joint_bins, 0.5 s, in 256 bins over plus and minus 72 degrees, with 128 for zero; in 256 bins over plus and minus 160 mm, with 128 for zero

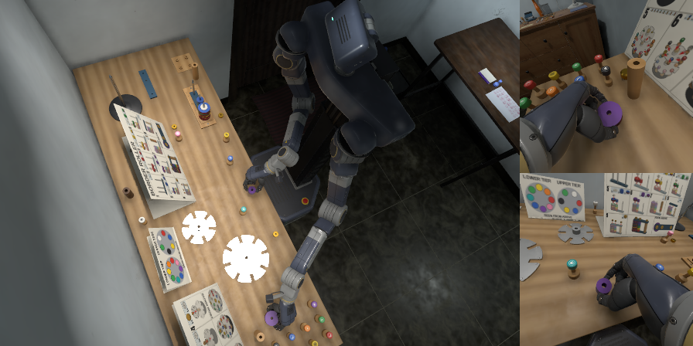R joints 52 -25 -101 91 -60 -68 94, 345 115 60, 23 35 -91, 84 -54 0, 16, tips 14 26 124, 15 68 125, 7 45 64, -10 42 57, -22 41 52. L joints 67 34 -44 57 -2 -46 75, 496 621 17, 41 -2 -91, -5 -100 0, 33, tips 15 -14 124, 15 -79 125, 6 -44 63, -10 -43 56, -22 -41 51. Torso joints 651. Base. Camera 656 430 1393, -26 -26 -93, -89 44 13

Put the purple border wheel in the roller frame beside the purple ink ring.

68 129 173 156 132 124 122 2 128 128 128 128 128 128 128 128 128 128 128 128 128 128 128 134 131 126 152 137 106 118 47 128 128 128 128 128 128 128 128 128 128 128 128 128 128 128 128 128 128 128
